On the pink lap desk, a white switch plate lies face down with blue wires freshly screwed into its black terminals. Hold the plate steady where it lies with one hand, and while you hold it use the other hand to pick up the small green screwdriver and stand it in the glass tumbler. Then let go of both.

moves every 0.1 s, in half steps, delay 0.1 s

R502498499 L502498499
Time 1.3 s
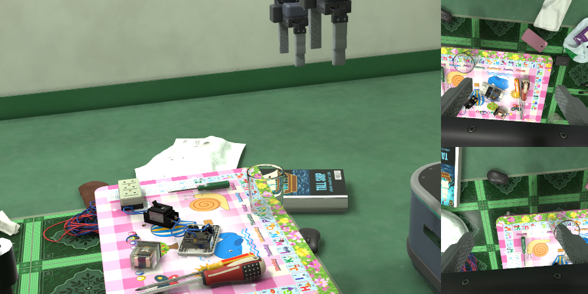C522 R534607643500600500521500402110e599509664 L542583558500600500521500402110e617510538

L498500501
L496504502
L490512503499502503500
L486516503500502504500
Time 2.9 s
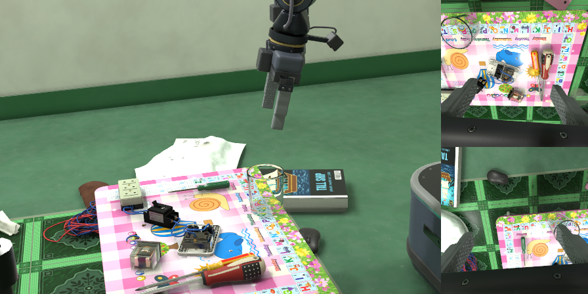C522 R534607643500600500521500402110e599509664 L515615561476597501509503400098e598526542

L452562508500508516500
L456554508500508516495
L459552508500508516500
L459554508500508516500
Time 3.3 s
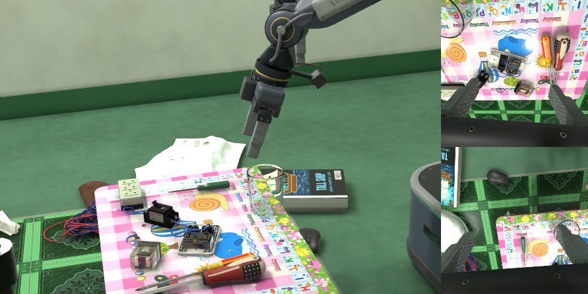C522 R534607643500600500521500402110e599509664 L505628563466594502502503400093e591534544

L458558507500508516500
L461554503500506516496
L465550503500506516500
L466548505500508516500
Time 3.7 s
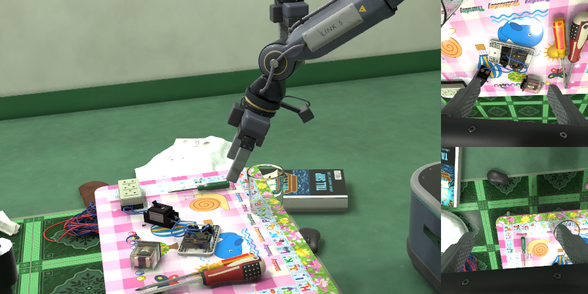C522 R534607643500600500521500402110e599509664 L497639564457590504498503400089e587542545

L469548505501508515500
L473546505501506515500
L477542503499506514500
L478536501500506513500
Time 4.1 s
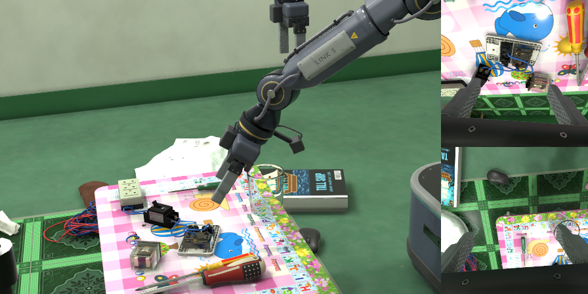C522 R534607643500600500521500402110e599509664 L490650565448585506492502400089e582551546

L479530500500506513500
L483528502499504512500
L485524506500504509500
L487520505500504509500
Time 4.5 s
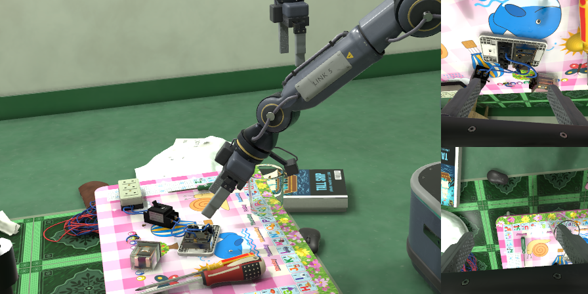C522 R534607643500600500521500402110e599509664 L485657566440580509487501401089e580560547

L490518503499504507500
L493514504498504505500
L496508500500502504500
L499506498
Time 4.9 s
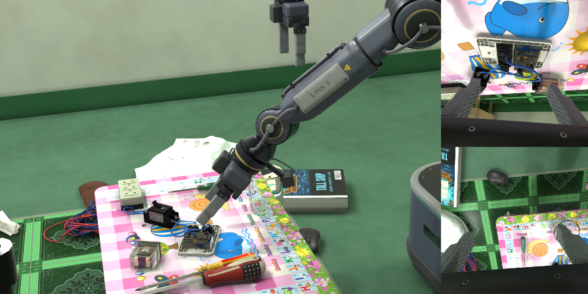C522 R534607643500600500521500402110e599509664 L484661566437577510485500401089e579564547

L500500500501500502500
hold
L500498500
hold
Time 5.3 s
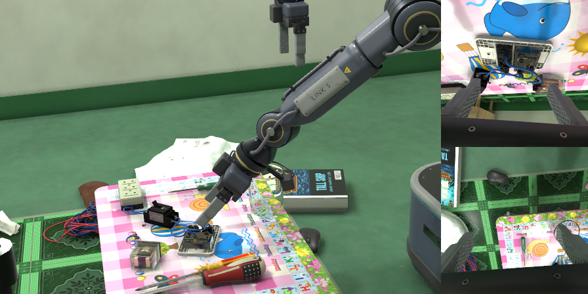C522 R534607643500600500521500402110e599509664 L483661566437577510485500401089e579564547

hold
L500500500
L496502500
L494506501
L492512502
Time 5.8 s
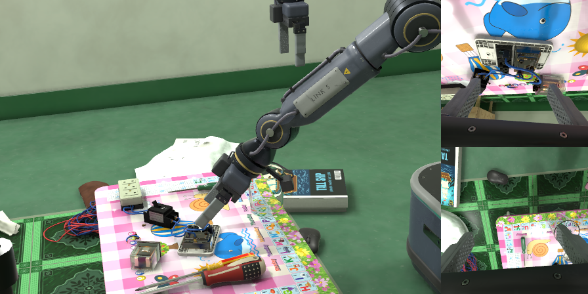C522 R534607643500600500521500402110e599509664 L482662566437577510485500401089e578566547

L490518503
L490520503
L490518503
L489518501
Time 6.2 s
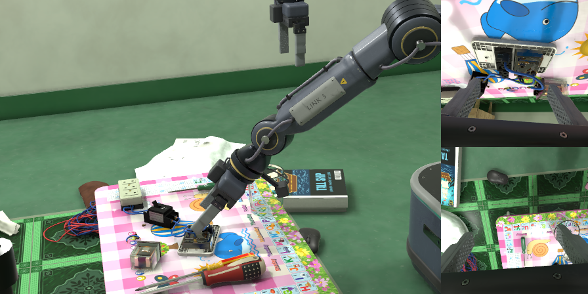C522 R534607643500600500521500402110e599509664 L481665567437577510485500401089e577571548

L491520500
L494520501
L496518502
L499514503
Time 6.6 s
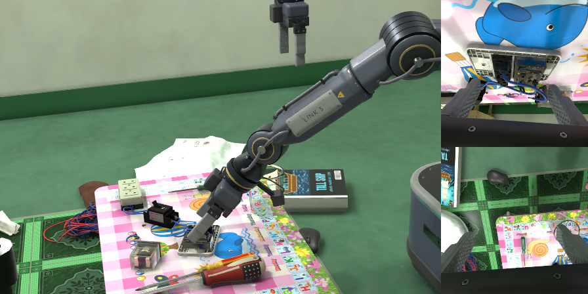C522 R534607643500600500521500402110e599509664 L478670567437577510485500401089e577579548

L501508502
L501506502
L500502500
hold
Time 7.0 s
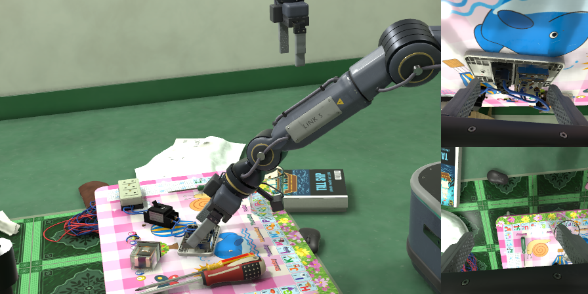C522 R534607643500600500521500402110e599509664 L478673567437577510485500401089e577580548

hold
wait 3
L502496499
hold
hold
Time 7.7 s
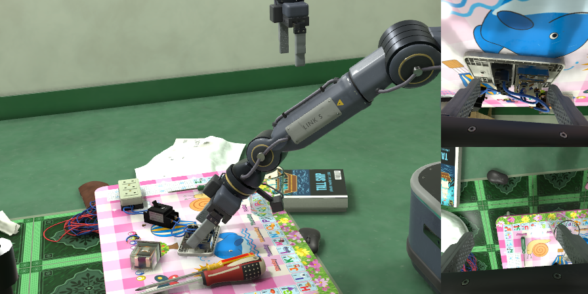C522 R534607643500600500521500402110e599509664 L478673567437577510485500401089e577580548

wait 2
L503502501
L502504499
L500504500
L500504500
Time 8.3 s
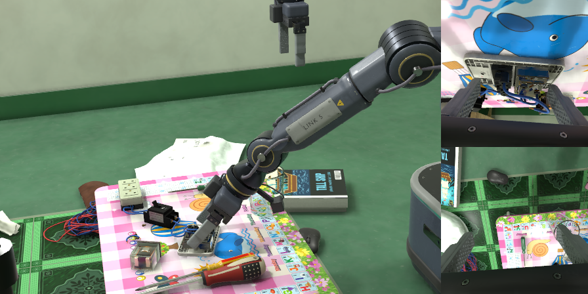C522 R534607643500600500521500402110e599509664 L478673567437577510485500401089e577581548

L500504500
L502504499
L502506499
L502506499
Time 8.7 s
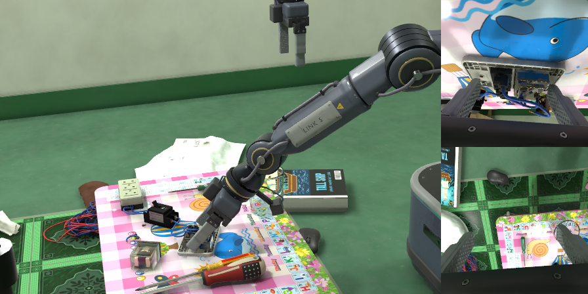C522 R534607643500600500521500402110e599509664 L478674567437577510485500401089e577582548

L502506499
L503508501
L503508501500500500500
L503506501
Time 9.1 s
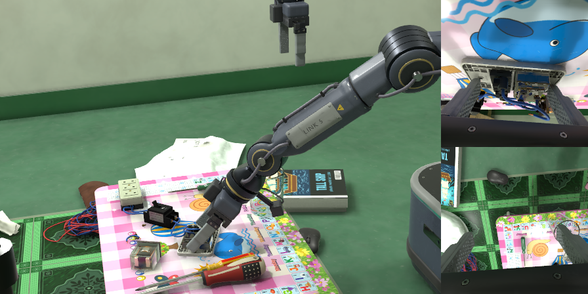C522 R534607643500600500521500402110e599509664 L478675567436576510485500401089e577583548

hold
hold
R497502499
R492506498499500503496
R487514493498500505500
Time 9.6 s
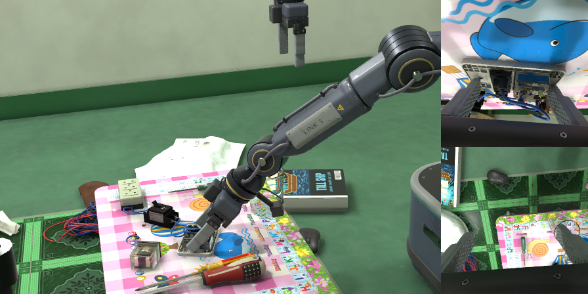C522 R533608643500600500521500402110e598509664 L478675567436576510485500401089e577583549

R485520492499500507491
R477528492499500507500
R472534490498500508494
R468538488497500511500
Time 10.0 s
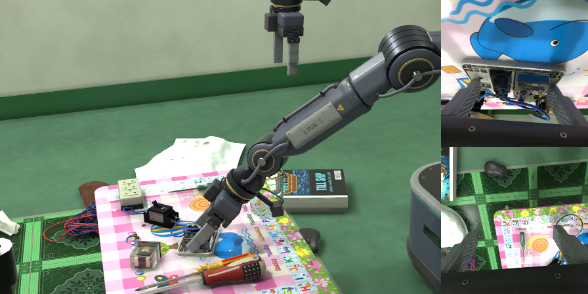C522 R529613641495600499521500402095e595511663 L478675567436576510485500401089e577583549

R464542488498500513493
R461544487499500514500
R458548486497500515492
R457550484496500518500
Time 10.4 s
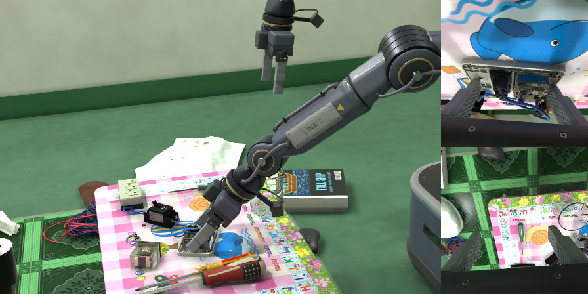C522 R520624638485599497521500402080e587517660 L478675567436576510485500401089e577583549

R456554483498500517492
R456554483498500517500
R456554483496500518492
R458554486496500518500
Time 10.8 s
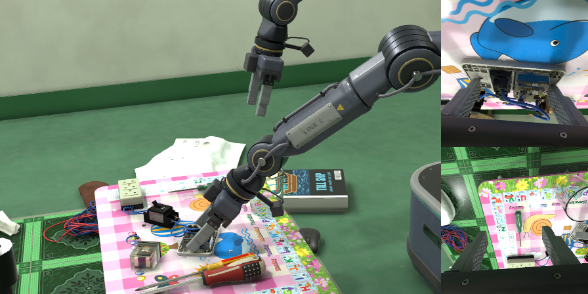C522 R511635635474596495521500402065e580522656 L478675567436576510485500401089e577583549

R459552488496500518491
R462552489496500518500
R464550488496500518492
R466548487496500518500
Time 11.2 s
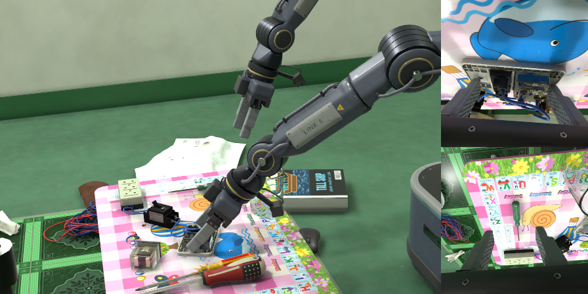C522 R503647632462592492521500402048e573530652 L478675567436576510485500401089e577583549

R469546489498500517500
R472542490497500515500
R477538492497500515500
R481536494497500515500
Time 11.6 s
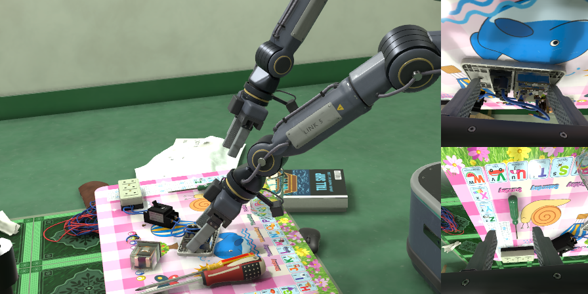C522 R496657630452587490521500402047e567539647 L478675567436576510485500401089e577583549

R481532494498500513497
R485528497498500513497
R489524497497500511497
R493518499498500508500
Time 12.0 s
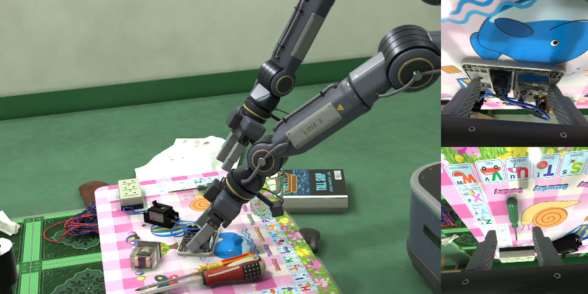C522 R492665629443581487521500402044e563548641 L478675567436576510485500401089e577583549

R494514501499500507500
R495508498
R496504497499500503500
hold
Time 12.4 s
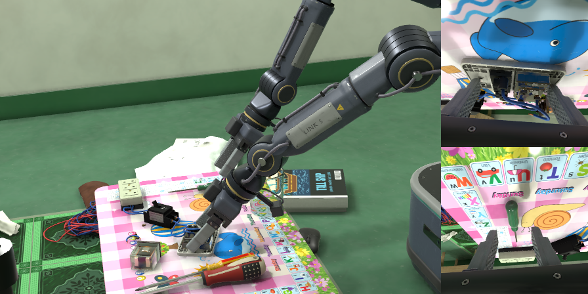C522 R490667629440579487521500402044e562551640 L478675567436576510485500401089e577583549

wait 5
R502498499
hold
hold
hold
R500500500
R497504499500500500497
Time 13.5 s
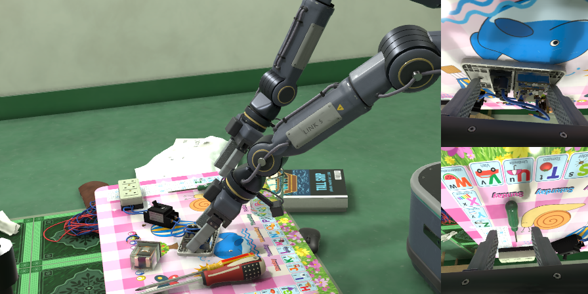C522 R490667629440579487521500402044e562551640 L478675567436576510485500401089e577583549

R496510500
R494514501
R493516499
R495518498501500502495
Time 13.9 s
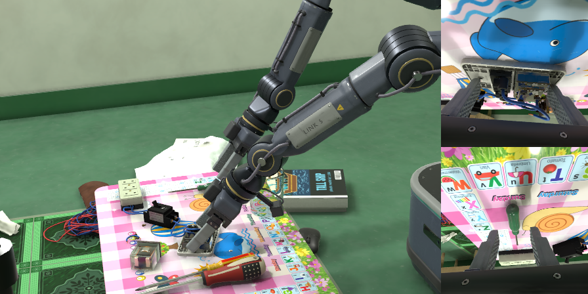C522 R489670629440579487521500402041e561554640 L478675567436576510485500401089e577583549

R496518500
R496518500
R496514500
R499512498
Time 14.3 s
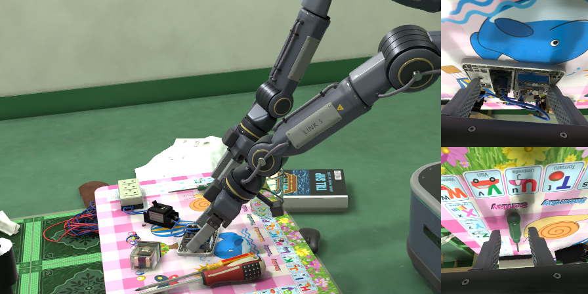C522 R488674629440579487521500402036e559558639 L478675567436576510485500401089e577583549

R499506498500502500500
R500504500
hold
hold
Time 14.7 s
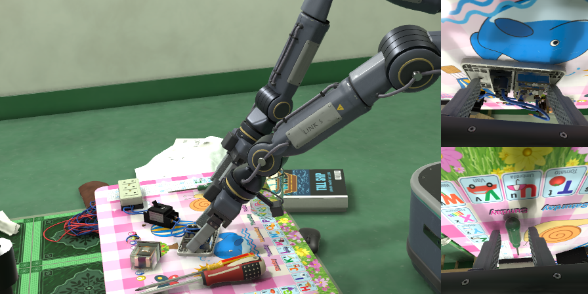C522 R488676628440579488520500402036e559560638 L478675567436576510485500401089e577583549

hold
R502498499500500500494
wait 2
R500498500500500500494
hold
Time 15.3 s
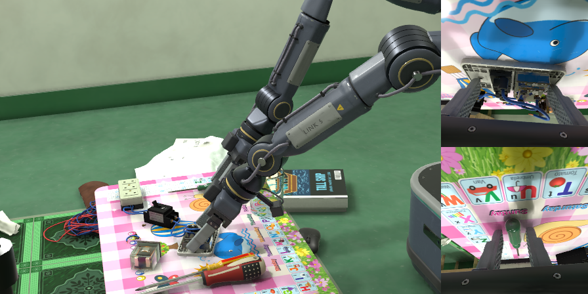C522 R488676628440579488520500402026e559560638 L478675567436576510485500401089e577583549

R500498500500500500494
hold
R500498500500500500494
hold
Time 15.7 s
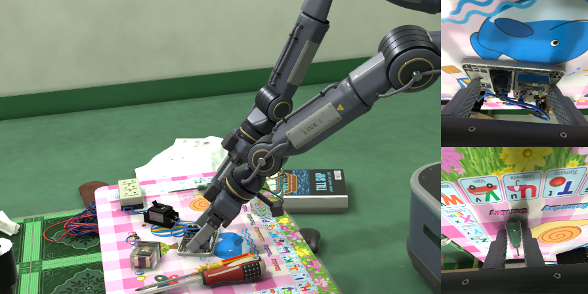C522 R488676628440579488520500402017e559560639 L478675567436576510485500401089e577583549

R502498499500500500494
hold
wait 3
R501496502501498502500
R501494502
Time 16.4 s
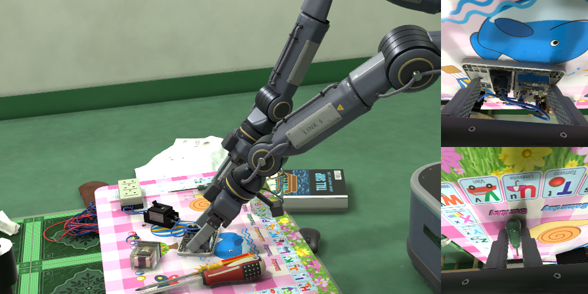C522 R488676628440579487521500402016e559560639 L478675567436576510485500401089e577583549

R500490500
R501486497
R501482497499500498500
R502480499
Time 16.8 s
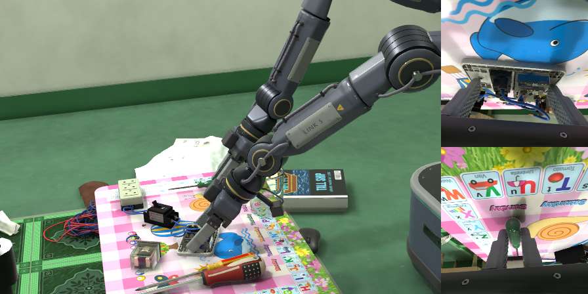C522 R488673628440579487521500402016e560558639 L478675567436576510485500401089e577583549

R504478500500500496500
R505474497502500495500
R504470500502500492500
R506466499503500489500
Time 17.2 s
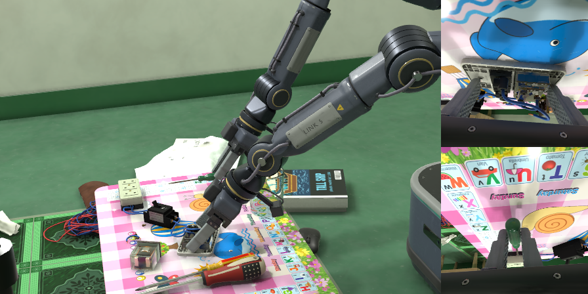C522 R489668628443581488521500402016e561553641 L478675567436576510485500401089e577583549

R509464500502500487500
R511462499504502486500
R512460501505504484500
R512458496504504482500
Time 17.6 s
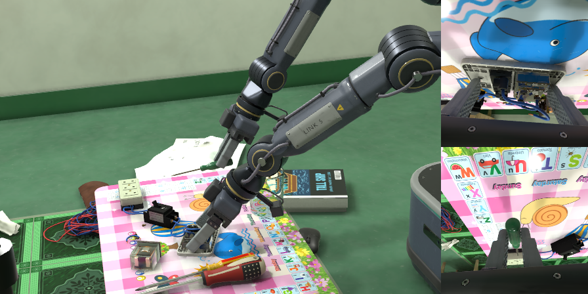C522 R491660628452587491520501402016e564545644 L478675567436576510485500401089e577583549

R512458498504506482500
R516458496504510482500
R517458493506512481500
R519458492505514479500
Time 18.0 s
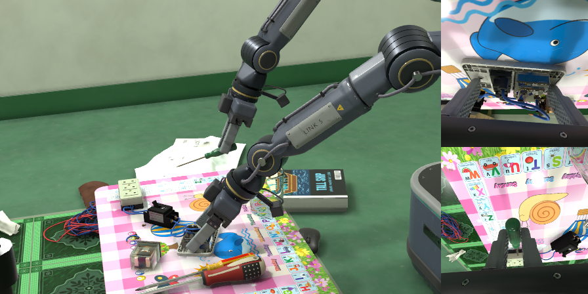C522 R493653627462593496514501401016e566541645 L478675567436576510485500401089e577583549

R519460494505514479500
R520460491502516478500
R521460489502518478500
R522460486502520478500
